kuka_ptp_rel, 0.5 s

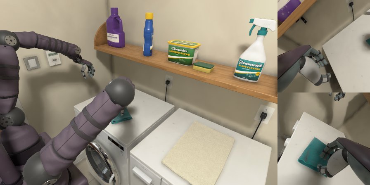R joints 11 41 39 107 -39 25 -18, 593 12 72, -1 -1 -100, 42 91 -2, 23, tips 15 24 139, 21 62 140, 4 63 140, -13 58 136, -27 60 121. L joints -20 14 -33 99 -6 30 -12, 609 384 220, 0 0 -100, -100 0 0, 30, tips 15 -19 140, 21 -64 140, 4 -64 140, -12 -65 136, -27 -68 121. Torso joints 516. Camera 14 -646 721, 66 57 -49, 66 -75 1

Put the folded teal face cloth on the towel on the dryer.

R: PTP_REL {A1 -12.21, A2 8.64, A3 -3.59, A4 -15.74, A5 -2.99, A6 14.80, A7 4.84}
R: GRIP(40.0)
R: SET_thumb({thumb_x -0.1, thumb_y -10.0, thumb_z 1.0})
R: SET_index({index_x 0.0, index_y 7.0, index_z 1.0})
R: SET_middle({middle_x 0.0, middle_y 6.7, middle_z 1.0})
R: SET_ring({ring_x 0.0, ring_y 11.2, ring_z 0.0})
R: SET_little({little_x 0.0, little_y 12.1, little_z 0.0})
L: PTP_REL {A1 -0.17, A2 -0.09, A3 -0.08, A4 0.12, A5 -0.15, A6 -0.04, A7 0.15}
L: GRIP(29.7)
